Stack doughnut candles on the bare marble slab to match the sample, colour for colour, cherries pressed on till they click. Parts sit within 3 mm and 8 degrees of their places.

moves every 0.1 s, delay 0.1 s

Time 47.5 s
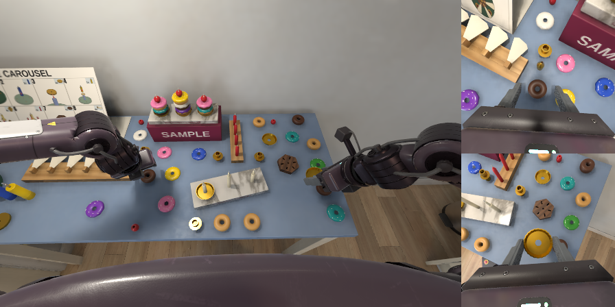C556 R561629318478590537587501549058e628567240 L426644334483591538591500541068e379544277 E498556

R516505494e494515481
R513504495e497504486
R509502496e500498493
R505500498e501496498
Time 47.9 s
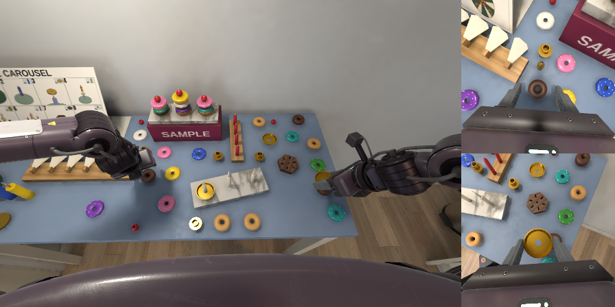C556 R568631316479590537587500549058e625575231 L426644334483591538591500541068e380544277 E498556

hold
hold
hold
hold
Re499502502
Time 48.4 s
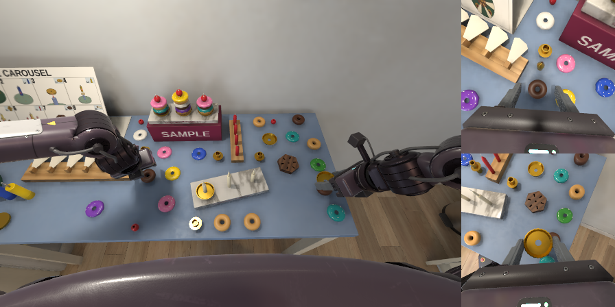C556 R569631315479590537587500549058e626574230 L426644334483591538591500541068e380544277 E498556

Re497509502
Re495514502
R499499499e495513502
R497499499e499502504
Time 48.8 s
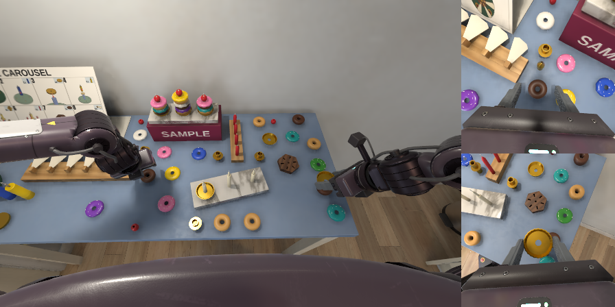C556 R569631316479590537587500549058e624578229 L426644334483591538591500541068e380544277 E498556

R494499499e504493508
R489498500e505492514
R484497502e505490520
R479496503
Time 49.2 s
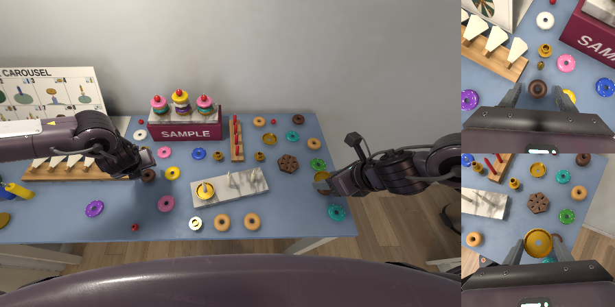C556 R566631316479590537587500549058e625578232 L426644334483591538591500541068e380544277 E498556

R475496502
R477496501
R482496500500501501500e499496523
R483496500e493517520
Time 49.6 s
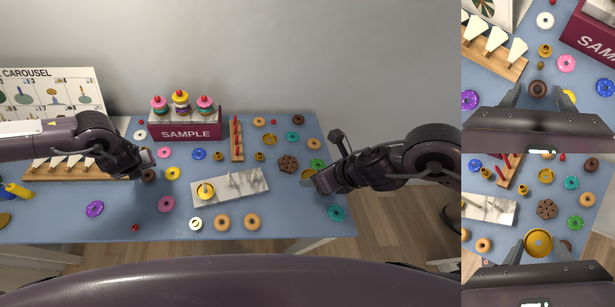C556 R556630317480591537587499549058e628569245 L426644334483591538591500541068e380544277 E498556

R483497500e488530520
R481497500500501500500e484532524
R478496501500502500500e484520531
R476496502500503500500e488502538
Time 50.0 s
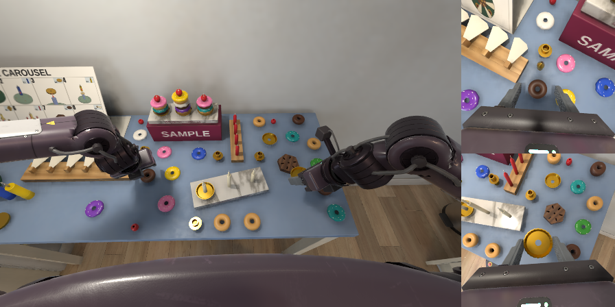C556 R548628318479590537588501548058e624578254 L426644334483591538591500541068e380544277 E498556

R476496503500503500500e491489540
R477495502500503500500e490482540
R478495501500504500500e488479540
R477495501500504500500e484477541
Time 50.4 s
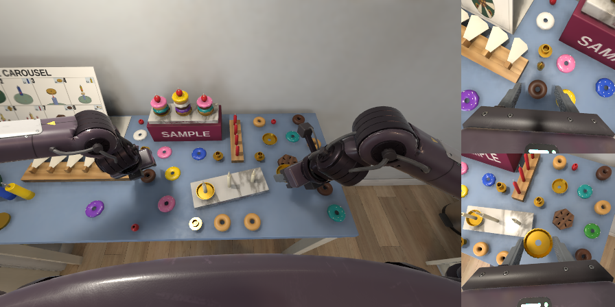C556 R538627319481590538590500543058e619575270 L427644334483591538591500541068e380544277 E498556

R475494501499504500500e479473544
R472493502499505500500e472469546
R469492503500505500500e465467545
R466492504500506500500e459467543
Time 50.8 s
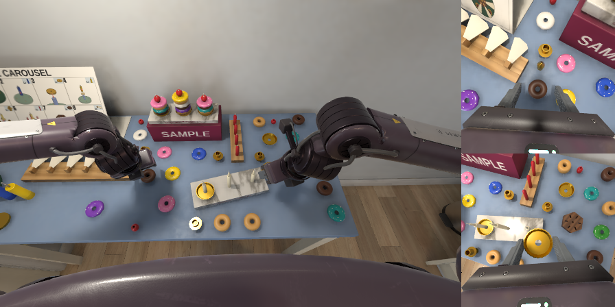C556 R527625320484591539593501537058e610564289 L426644333483591538591500541068e380544277 E498556

R465494503500506499500e453470539
R464495501500505500500e452473532
R465499499500504500500e453475524
R469501498500504500500e458476517
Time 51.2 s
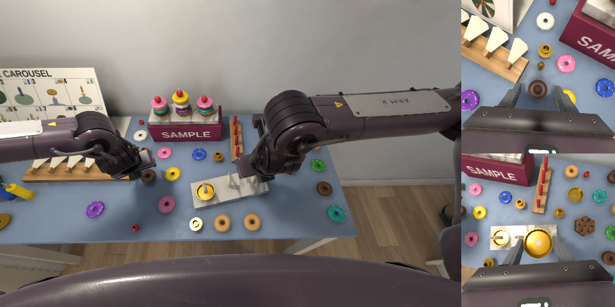C556 R512623322488591540596500529058e591550306 L427644333483591538591500541068e380544277 E498556

R475501499e465478511
R481503499e474483506
R487503498500500501500e483487503
R493502498e490492501
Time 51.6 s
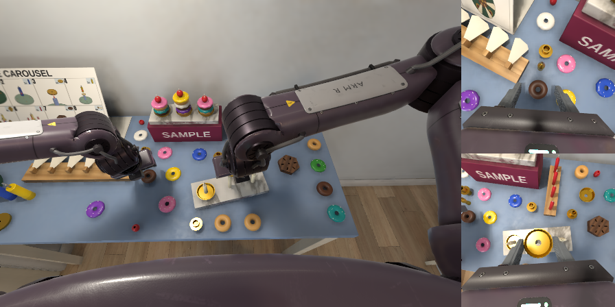C556 R500624322490591541597500525058e575541312 L427644333483591538591499541068e380544277 E498556

Re495496500
hold
hold
hold
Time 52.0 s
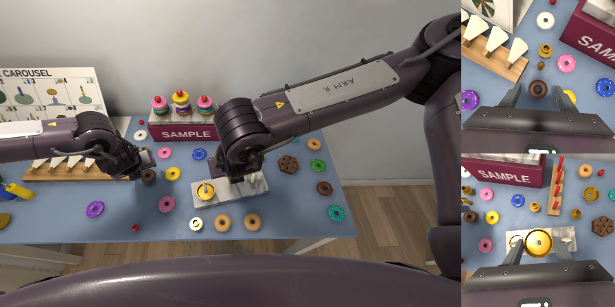C556 R498625322489591541597500525058e572538312 L427644333483591538591500541068e380544277 E498556

R501502498e499498500
R502504498e499495499
R503506498e498495499
R503508499e498498500
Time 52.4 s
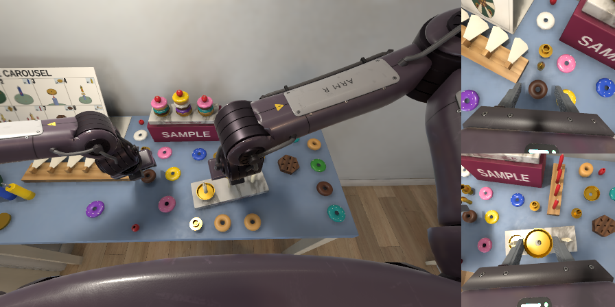C556 R498626322489591541597500525058e571536312 L427644333483591538591500541068e380544277 E498556

R502511499e498503501
R502512498
R502510498
R501507499
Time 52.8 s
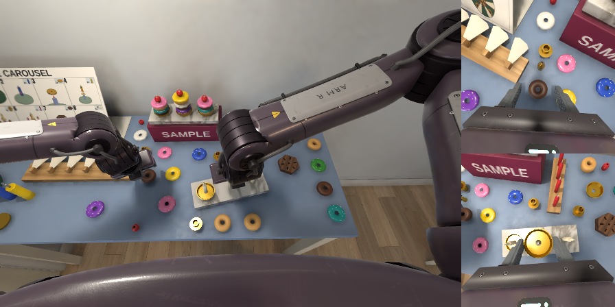C556 R499631322489591541597500525058e570537312 L427644333483591538591500541068e380544277 E498556

hold
R501500499
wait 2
R501500499
R501501499
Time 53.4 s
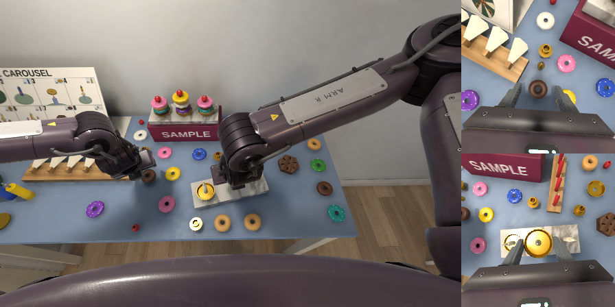C556 R499633322489591541597500525058e570539313 L427644333483591538591499541068e380544277 E498556

R501502499
R501502499
R500503499
R500505499
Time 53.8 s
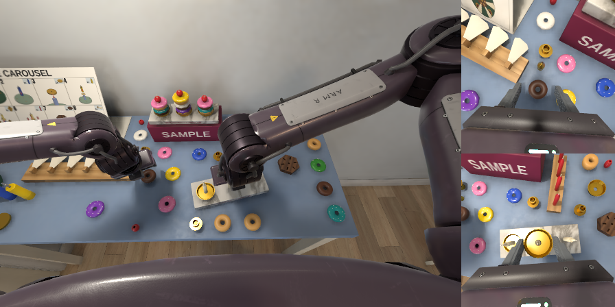C556 R499634322489591541597500525058e570539313 L427644333483591538591499541068e380544277 E498556

R501505499
R501505499
R501505499
R501505499
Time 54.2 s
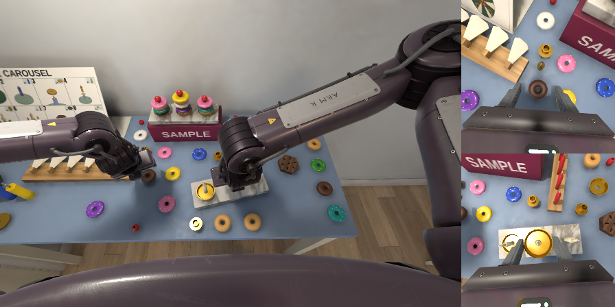C556 R499636322489591541597500525058e570541313 L427644333483591538591500541068e380544277 E498556

R501504499
R501504499
R501505499
R501505499
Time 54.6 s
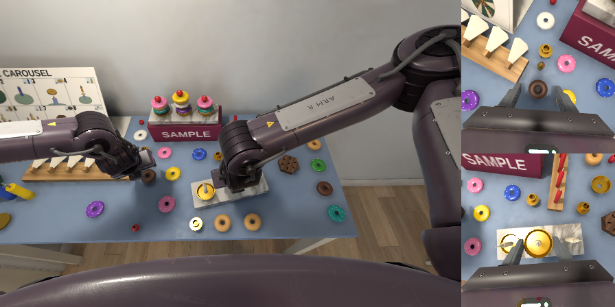C556 R499638322489591541597500525058e570542313 L427644333483591538591499541068e380544277 E498556

R501505499
R501505499
R501505499
R501504499
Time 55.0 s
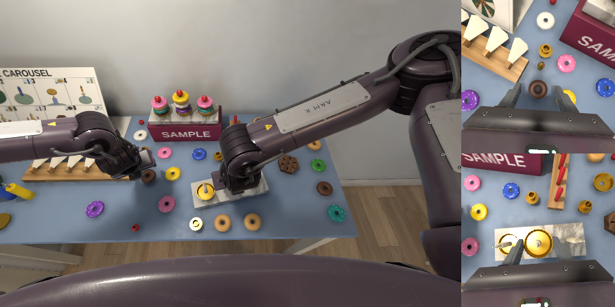C556 R499641322489591541597500525058e569544313 L427644333483591538591500541068e380544277 E498556

R501504499
R501505499
R501505499
R501505499
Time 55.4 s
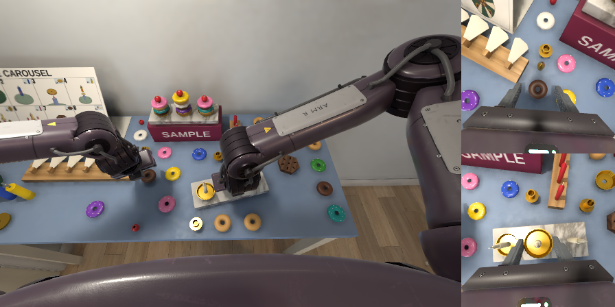C556 R499643322489591541597500525058e569546314 L427644333483591538591499541068e380544277 E498556

R500505499
R500505499
R501505499
R501504499
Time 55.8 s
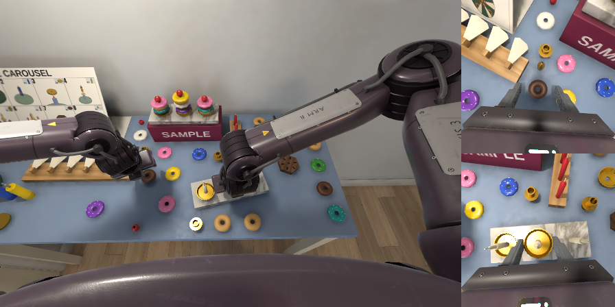C556 R499646322489591541597500525058e568547314 L427644333483591538591500541068e380544277 E498556

R501504499
R501504499
R501505499
R501505499
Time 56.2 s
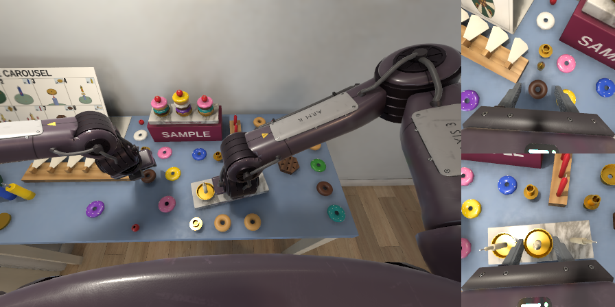C556 R499648322489591541597500525058e568549314 L427644333483591538591500541068e380544277 E498556

R501505499
R501505499
R501504499
R501503499
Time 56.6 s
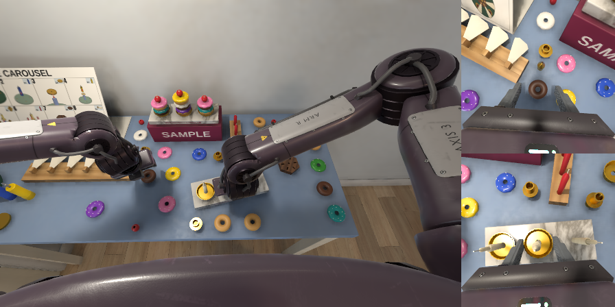C556 R499651322489591541597500525058e568550314 L427644333483591538591500541068e380544277 E498556

R501502499
R500502500
hold
R501501499
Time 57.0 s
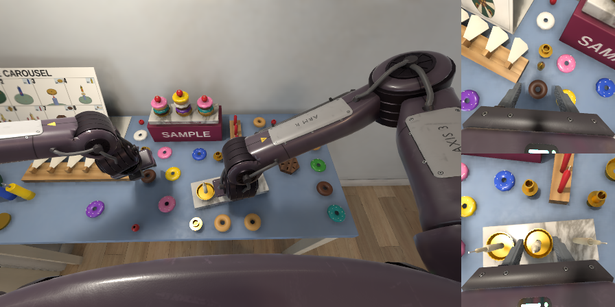C556 R499652322489591540597500525058e568551314 L427644333483591538591499541068e380544277 E498556

R501501499
R501501499
R501501499
hold
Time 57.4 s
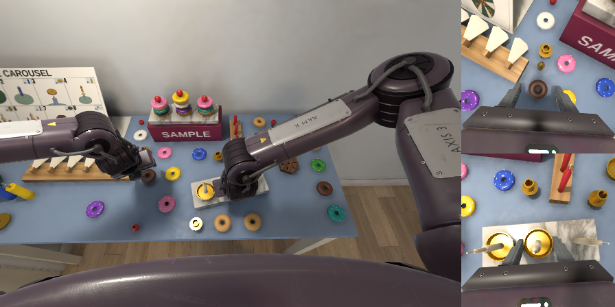C556 R499652322489591541597500525058e568552314 L427644333483591538591499541068e380544277 E498556

hold
R501500499500500500515
R501500499500500500510
hold
hold
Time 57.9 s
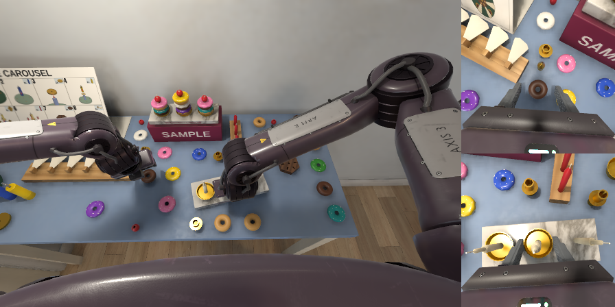C556 R499653322489591541597500525058e568552314 L427644333483591538591499541068e380544277 E498556

hold
hold
hold
R501497499
R502493499e500493500
